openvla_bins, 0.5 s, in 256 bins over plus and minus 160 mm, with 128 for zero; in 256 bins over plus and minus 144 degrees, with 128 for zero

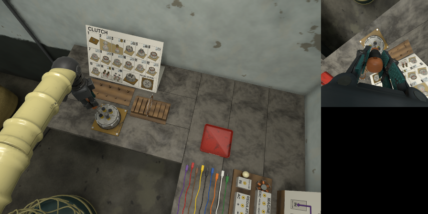R -300 -28 882, 2 40 92, -41 -83 37, 31. Base. Camera 1071, 0 -40 -91

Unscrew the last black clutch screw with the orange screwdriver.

126 130 132 128 145 165 1 128 128 128
